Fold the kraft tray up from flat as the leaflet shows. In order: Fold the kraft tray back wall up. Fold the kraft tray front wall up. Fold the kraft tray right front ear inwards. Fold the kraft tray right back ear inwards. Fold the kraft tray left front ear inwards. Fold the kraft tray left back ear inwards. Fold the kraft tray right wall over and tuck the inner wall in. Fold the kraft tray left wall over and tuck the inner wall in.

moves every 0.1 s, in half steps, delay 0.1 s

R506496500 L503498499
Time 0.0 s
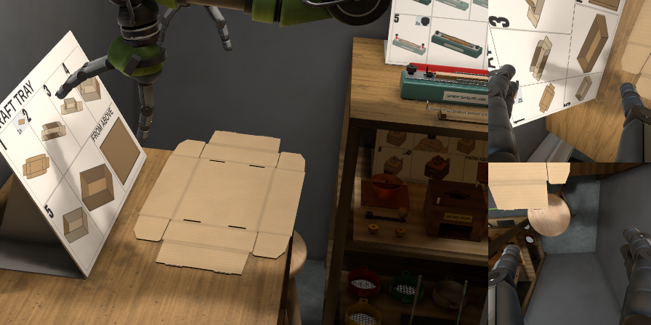C528 R480652664500600500400500510126t500425646i512574647m488574647e544566659 L450645558452588505587548492126t500575645i512426647m488426647e548582548

hold
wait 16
R505496498499498502500t500501500i500499500m500499500 L506498502500502500500t500499500i500501500m500501500
R498498493498484506500t500509500i500491500m500491500 L514500509496514499500t500491500i500509500m500509500
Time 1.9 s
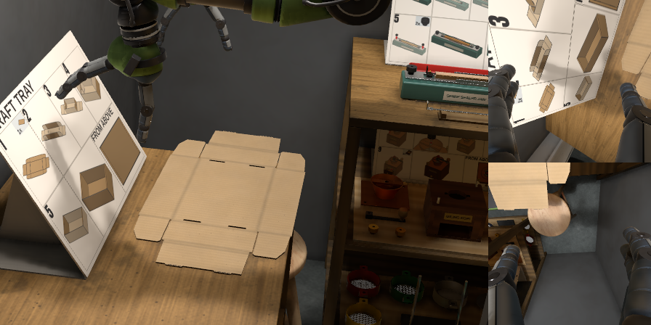C528 R480652664500600500400500510126t500425646i512574647m488574647e544566659 L450645558452588505587548492126t500575645i512426647m488426647e548582548

R490500486497470509500t500512500i500488500m500488500 L523504519495526496500t500488500i500512500m500512500
R483500481495458513500t500511500i500489500m500489500 L531508526493536495500t500489500i500511500m500511500
R482500479495454515500t500510499i500490499m500490499 L534510529491540495500t500489500i500511500m500511500
R482502479495452515500t500511500i500489500m500489500 L534510529491542495500t500489500i500511500m500511500
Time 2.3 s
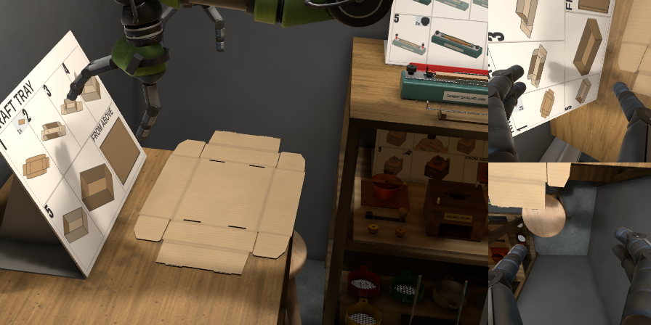C528 R478653663496600498400496496109t500436646i512562647m488562647e545567657 L452646560455589508586546480110t500564646i512437647m488437647e549583549

R482502479495452515500t500511500i500489500m500489500 L533510531491542495500t500489500i500511500m500511500
R482502480495452515500t500512500i500488500m500488500 L534510529492542493500t500499500i500500499m500500499
R482502479495454515500t500511498i500489497m500489497 L533510531492540493500t500493500i500506500m500506500
R482502479495454515500t500511493i500489492m500489492 L531510531491540495500t500498500i500503500m500503500
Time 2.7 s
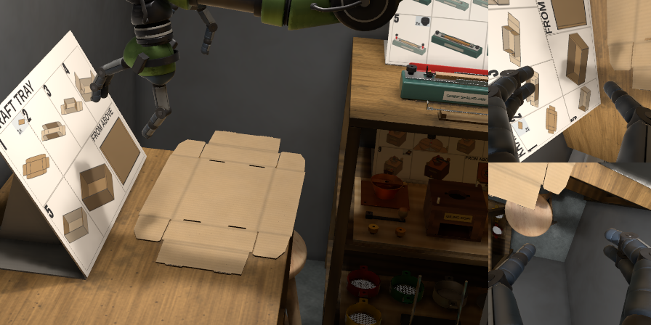C528 R474653659489599492406487469084t500449646i512550647m488550647e547570655 L458648566460591514580542457088t500553646i512448647m488448647e552586551

R482502480495454515500t500512487i500488486m500488486 L531510531491540495500t500496499i500505500m500505500
R481502482495452515500t500512486i500488487m500488487 L532510529491542495500t500497500i500503500m500503500
R481504482495452515500t500511490i500490491m500490491 L534510529489542494500t500485499i500511500m500511500
R485504482494454517500t500504499i500497499m500497499 L544510527491542495500t500495500i500504500m500504500
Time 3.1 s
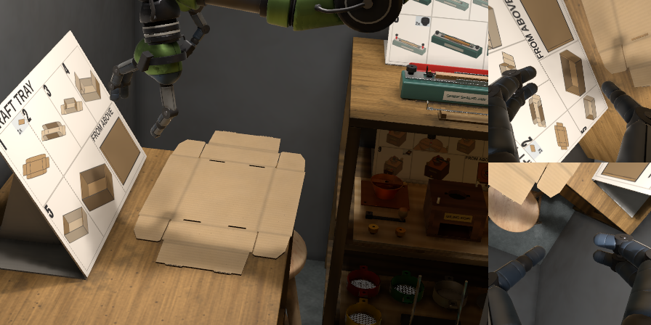C528 R470654655484597485420478445053t500464635i512534635m488534635e549573653 L463650571468593518569536437081t500550645i512451647m488451647e554587554

R490504479494454517500t500501498i500499498m500499498 L556508527491542495500t500502500i500499500m500499500
R502504477494454517500t500502499i500498499m500498499 L577510524492540493500
R509502476495452515500t500502497i500498498m500498498 L594510524491540495500
R515502476495454515500t500502499 L602512523491540495500
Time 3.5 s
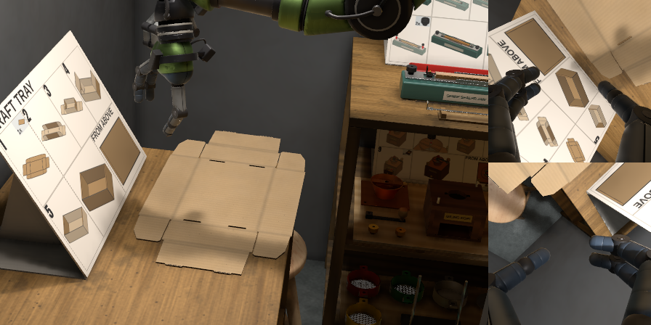C528 R467655652481595476440469426044t500469631i512530631m488530631e553577652 L472652576476595521552531420076t500547646i512454647m488454647e560591556

R517502476495454515500i500499500m500499500 L604510523491542495500
R517502476495454515500 L602510524492542493500
R516502478495452515500 L602510524492542493500
R515502478495452515500 L602510524492540493500
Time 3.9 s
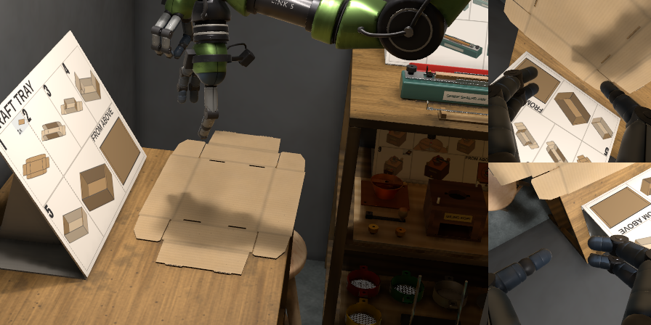C528 R470656647481592467465462414040t500471629i512528631m488528631e561585651 L489654580484597521532525408079t500549646i512453647m488453647e574598555

R514504480495454515500 L602510524491540495500
R515504478492454516500 L602508524491540495500
R515504478492454516500 L604508525491542495500
R515506478493454514500 L604508523492542493500
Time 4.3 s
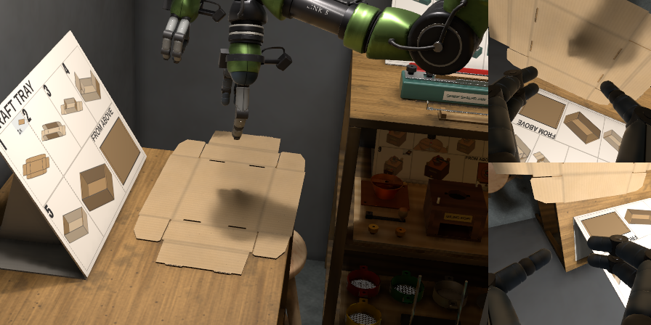C528 R472657644483590459494457410040t500471630i512528631m488528631e567589651 L506656584492598518510519402079t500549646i512453647m488453647e587603553

R512504479495456515500 L598508523492540493500
R510504484496468511500 L568506517494528493500
L537504509497514497500
hold
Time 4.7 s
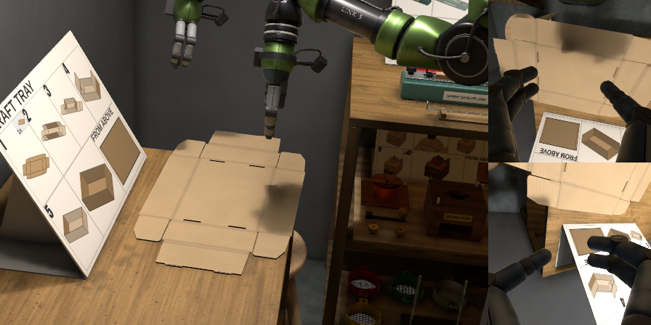C528 R474658640488587452520455413040t500471630i512528631m488528631e571592652 L523657588499599514487514402079t500549646i512453647m488453647e598606550

R503500499500500500500
hold
R503498499
hold
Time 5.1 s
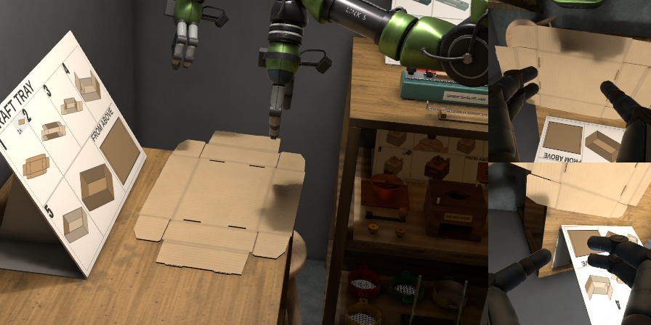C528 R474658640488586451523455414040t500471630i512528631m488528631e571592652 L524657588500599514486514402079t500549646i512453647m488453647e599606550

R503496499 L503498499
R504494499 L504496499
hold
hold
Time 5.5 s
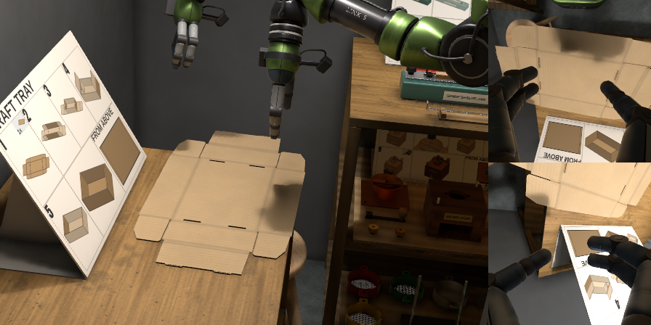C528 R474657639488586451523455414040t500471630i512528631m488528631e572592652 L524657588500599514486514402079t500549646i512453647m488453647e599606550

R503498499
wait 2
R503502499 L503504499
R503514499e496514501 L503514499e497516501
R503530499e496532501 L503532499e497534501
R503550499e496548501 L503550499e497550501
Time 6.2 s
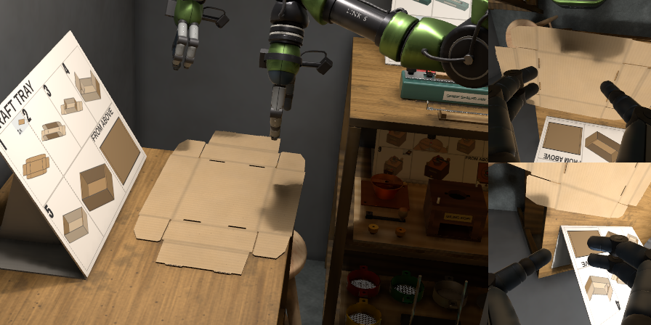C528 R475659639488586451523455414040t500471630i512528631m488528631e572593652 L524659588500599514486514402079t500549646i512453647m488453647e599606550

R502562501e496552501 L500562500e497554501
R502562501e496552501 L500564500e497554501
R502558501e496550501 L503558499e497554501
R503552499e496550501 L503552499e497552501
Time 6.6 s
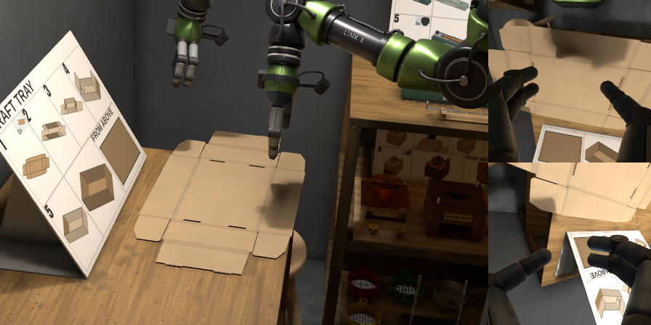C528 R475669639488586451522455414040t500471630i512528631m488528631e572602652 L524669588500599514486514402079t500549646i512453647m488453647e599615550

R503550499e496550499 L503550499e497552501
R503548499e496550499 L503548499e497552501
R503540499e498552499 L503542499e497552501
R500526500e498538499 L503526499e497540501
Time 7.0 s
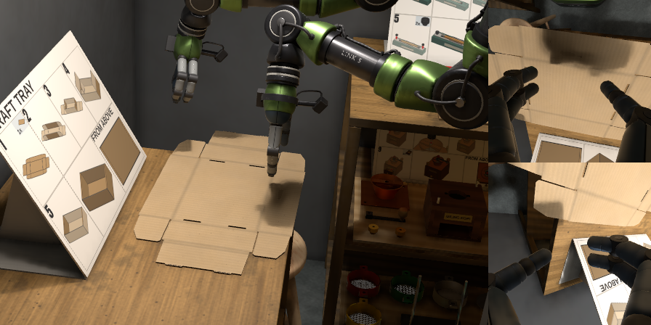C528 R475678639488586451522455414040t500471630i512528631m488528631e572611652 L524678588500599514486514402079t500549646i512453647m488453647e599624550

hold
R503500499
hold
L502500501
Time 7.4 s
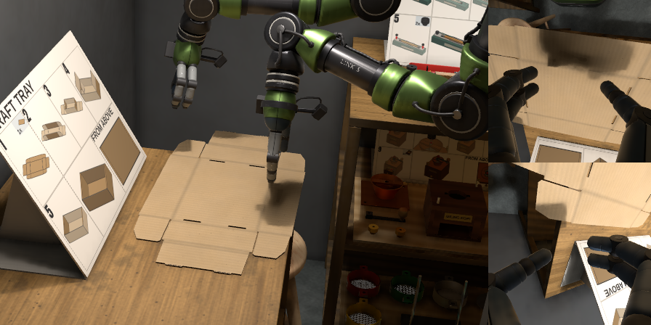C528 R474680639488586451523455414040t500471630i512528631m488528631e572616652 L524680588500599514486514402079t500549646i512453647m488453647e599629550

hold
hold
R504534501496494501500 L514536503490500498500
R510566502492488499500 L526572505480502497500
R515592501490484498500 L532596505476502496500
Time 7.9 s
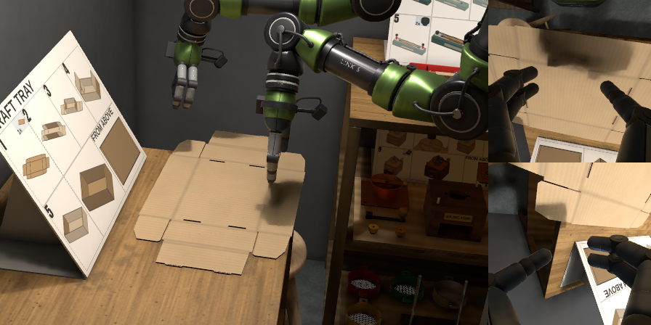C528 R475681639488586451523454414040t500471630i512528631m488528631e572616652 L525681588500599513486513402079t500549646i512453647m488453647e599629550

R515592499491486501500 L527592501478502496500
R513586498494490500500 L519572501
R511574498496494501500 L511552500
R509548499498496499500 L507528498
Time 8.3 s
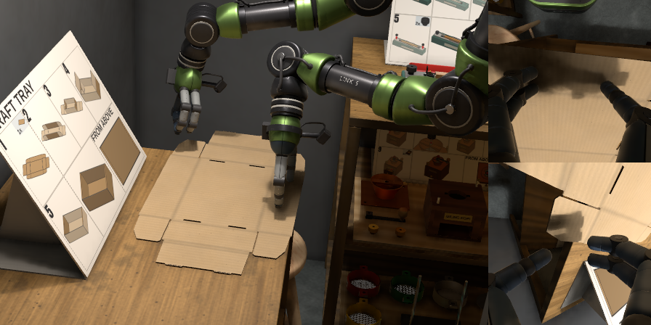C528 R477697639493583445530449419040t500471630i512528631m488528631e568613653 L529697589503600500485501401079t500549646i512453647m488453647e597628553

R504524499 L506522496
Lt500499500
R498502499
hold
